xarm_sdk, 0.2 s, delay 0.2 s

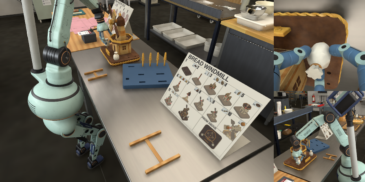R 421 128 81, 4 -24 -97, 79 60 -12, 35, tips 0 -23 147, 23 13 147, -23 14 147. Base. Camera -423 -1042 690, 56 56 -61, 70 -71 0
arm.set_servo_cartesian([420.6, 128.4, 80.8, -173.1, 12.5, 128.3])
arm.set_gripper_position(207)
arm.move_thumb(0.0, -23.2, 146.7)
arm.move_index(22.6, 12.9, 147.0)
arm.move_middle(-22.9, 13.6, 146.7)
base.move(0.0, 0.0, 0.0)

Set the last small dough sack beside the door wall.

arm.set_servo_cartesian([420.6, 128.2, 78.7, -173.3, 13.1, 128.8])
arm.set_gripper_position(119)
arm.move_thumb(0.0, -20.6, 146.2)
arm.move_index(19.0, 10.4, 145.8)
arm.move_middle(-20.2, 12.0, 145.9)
